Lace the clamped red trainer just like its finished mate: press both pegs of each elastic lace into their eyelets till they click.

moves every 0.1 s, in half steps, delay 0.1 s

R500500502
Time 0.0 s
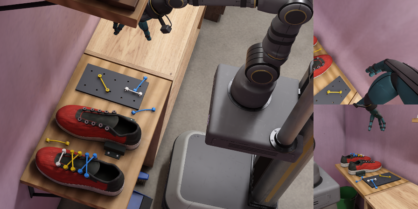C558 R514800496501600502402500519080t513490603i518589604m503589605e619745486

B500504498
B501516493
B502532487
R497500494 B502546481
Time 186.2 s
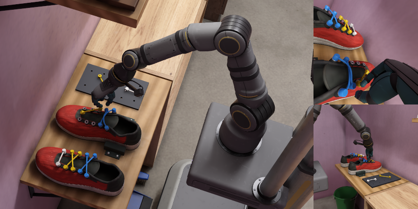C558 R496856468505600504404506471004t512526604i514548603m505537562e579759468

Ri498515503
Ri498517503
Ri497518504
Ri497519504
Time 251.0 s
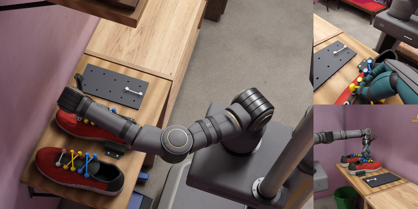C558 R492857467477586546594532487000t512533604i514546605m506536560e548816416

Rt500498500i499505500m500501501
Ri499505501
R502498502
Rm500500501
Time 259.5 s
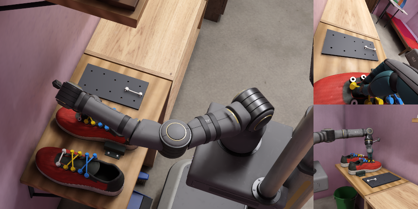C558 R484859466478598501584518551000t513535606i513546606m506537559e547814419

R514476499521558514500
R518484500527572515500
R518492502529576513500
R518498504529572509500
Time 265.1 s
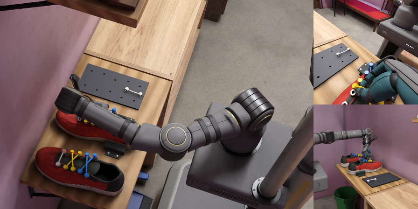C558 R492856467480588542597524496000t513531604i514547604m506537560e547816418

hold
hold
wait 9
R500498502
R500494504
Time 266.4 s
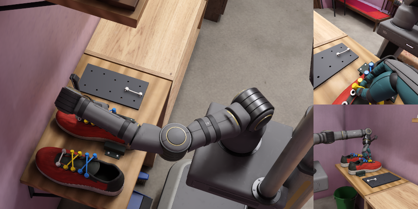C558 R492856467480588542597524496000t513531604i514547604m506537559e547816418

R495494506502498500500i500501501
R493494507
R489498507504496502500
R489500507506496503500t500501500
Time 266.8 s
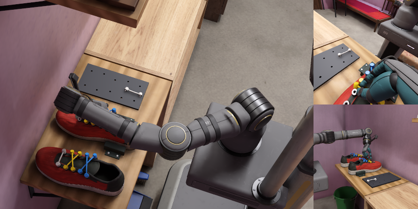C558 R491855468480588543597524497000t513531604i514548605m506537559e547816418

R491502507t500499501i500501501m499500504
Rt500502501i500498501
Rt500503501i500497501m500500503
Rt500505500i500495500
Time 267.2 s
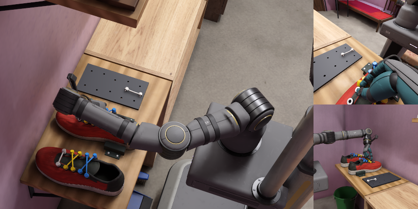C558 R490856469478587545597525499000t513532605i514548606m505537562e546817419

Rt500502499i500496499
Rt500504498i501494498m500500499
R500498500t500504499m500500498
R500488500498500500500t500502499i500498499
R502476498492500497500t500497500i499503500m500500501
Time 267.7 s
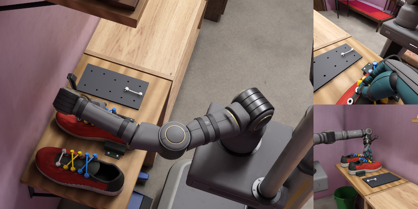C558 R490856469478587545597525499000t513534604i514544605m505537561e546817419

R507472493478502494500t500494500i499506500
R509478485463506491500t500494500i499506500e489448533
R512484479455506488500e484442543
R512488479455506488500e486448545
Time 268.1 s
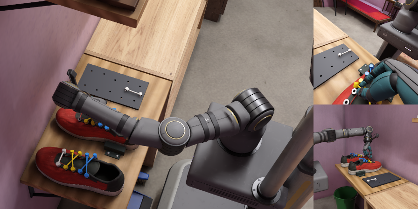C558 R490852467481591536598522495000t513530604i513548605m505537562e545812421

R509490485469502491500e491468531
Ri500501500e494484518
hold
hold
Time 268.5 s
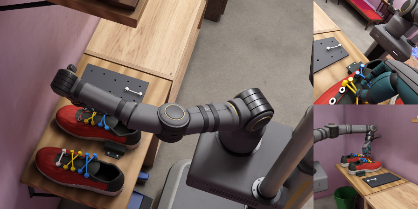C558 R492851463487598517598515490003t513528604i513550605m505537562e544805427

R500500502
hold
R498502504506502501500t500499500
R495508508520504502500
R491516509532508503500
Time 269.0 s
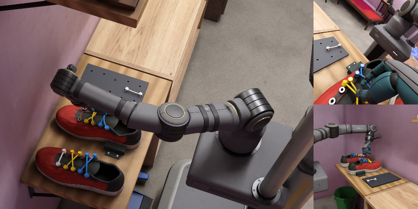C558 R492851463487597519598515489003t513528604i513551605m505537562e544805427

R489520511540508506500
R489518511536506505500
R493510507524504502500
hold
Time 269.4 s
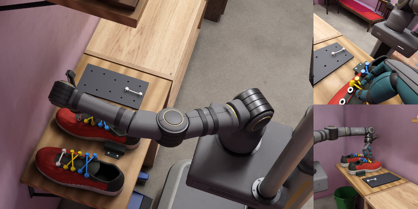C558 R490854465486591539597519489004t513527604i513551605m505537562e544809425

hold
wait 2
R502504500
R504508500
R506512499
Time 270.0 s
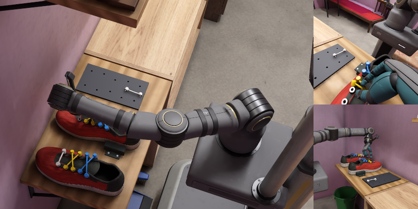C558 R490854466487590541597520489004t513527604i513551605m505537562e544810425

R506512501
R506510501
R504510500
hold
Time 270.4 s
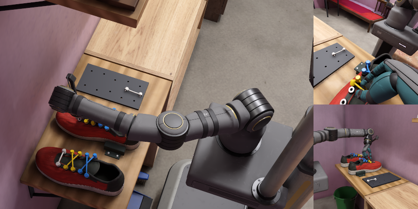C558 R491856465487590541597519489004t513527604i513551605m505537562e544811424

hold
hold
Ri499502500
hold
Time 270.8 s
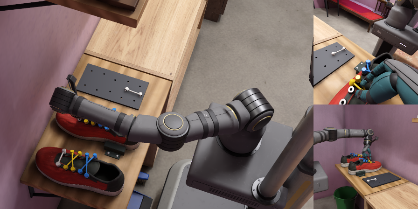C558 R491857465487590541597519489003t513527604i513550605m505537562e545811423

Ri499502501
R500500500500498498500i499502501
R500504500503496494500
R500506500503494492500
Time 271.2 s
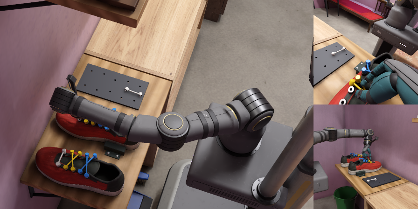C558 R491857465487590541597519489004t513527604i513551605m505537562e545812423

R498508500503494490500
R498506500503494492500i499502500
Ri499503500
hold
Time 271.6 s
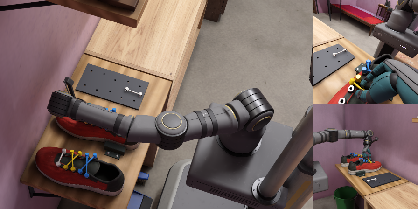C558 R491858465490590543599515492004t513527604i513550605m505537562e544813425

hold
hold
Rt500504501i500497501
Rt500504500
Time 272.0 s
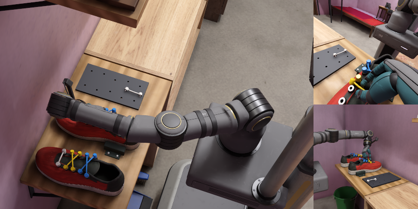C558 R491858465491590543599514493004t513527604i513551605m505537562e544813425

Rt500505500i500496500
Rt500506500i501494500
Ri501494499
R500500502t500505500
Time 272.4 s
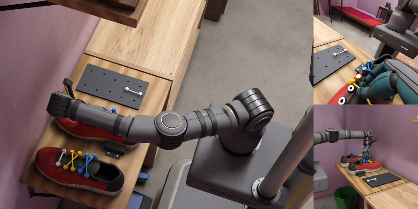C558 R491858465491590543599514493000t513532605i514546606m505537562e544813425

Rt500507499i501494498
Rt500508499
R500500502i500498499
Rt501508497i501494498m500500499
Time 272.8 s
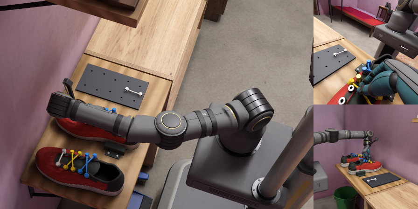C558 R491858465490590543599514493000t512535606i514545606m505537562e544813425

R500502502t501509497i501492498m500500497
hold
Rm500500497
Rm500500497
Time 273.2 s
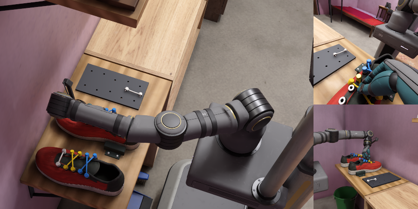C558 R491859465490590543599514493000t512535605i514544606m505537560e544813426

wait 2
Rm500500499
R500496502
R500490502500498500500
R500484502500498502500
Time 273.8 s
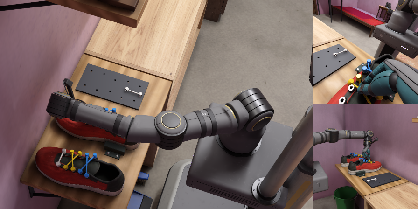C558 R491858465490590543599514493000t512535605i514544606m505537557e544813426

R500478502500496504500
R500474502
R500472502500496504500
R500476502
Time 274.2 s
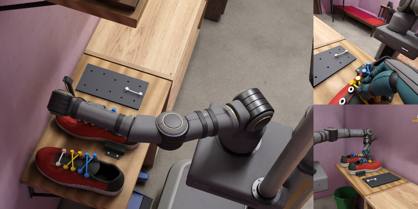C558 R490855465488590543599515495000t512535605i514544606m505537557e544812424

R500484502
hold
R502498502502500500500
R502498502
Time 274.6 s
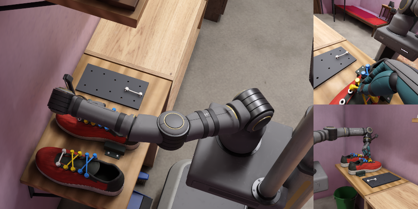C558 R490853465487590542599516496000t512535605i514544606m505537557e545810423

hold
hold
hold
hold
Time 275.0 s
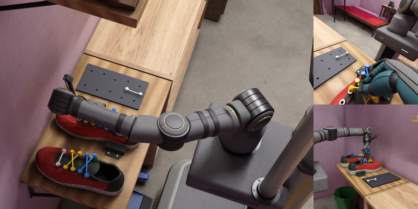C558 R490852465487589543599516496000t512535605i514544606m505537557e545810423

R496500502494490501500
R490502501488480503500
R486504501484472505500
R486506501484470505500
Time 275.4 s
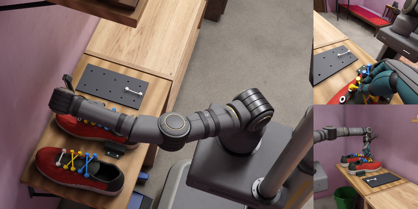C558 R489853465483591539598517502000t512535605i514544606m505537557e545810422

R486506501486472505500
R488506503486474505500e503498488
R488508503486476503500
R490508503488478503500
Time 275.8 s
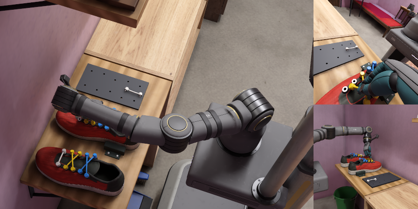C558 R486854465476593527597520516000t512535605i514544606m505537557e546808420

R492504501492484501500
hold
R500500502
hold
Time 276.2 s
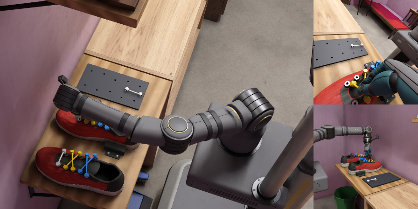C558 R485855465473594521595522523000t512535605i514544606m505537557e547808419

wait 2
Rt501507498i501495498
R500498502t501500499i500500499m500500502
R500498502498500500500t501494499i499506500m500500505
Rt501491499i499508500
